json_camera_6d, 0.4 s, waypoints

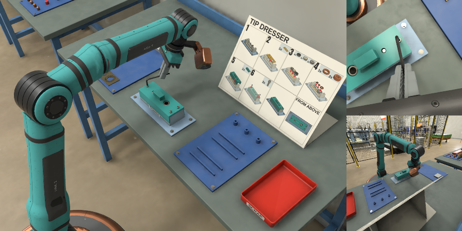R -41 -156 1422, -33 72 61, -30 -69 66, 4. Camera 1018, -7 -69 -72
{"arm": {"position": [-0.041, -0.156, 1.422], "rotation": [-0.894, -0.033, -0.447, -0.303, -0.692, 0.655], "gripper": 0.004}}

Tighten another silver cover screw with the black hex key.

{"arm": {"position": [-0.045, -0.161, 1.427], "rotation": [-0.840, 0.058, -0.539, -0.451, -0.627, 0.635], "gripper": 0.000}}
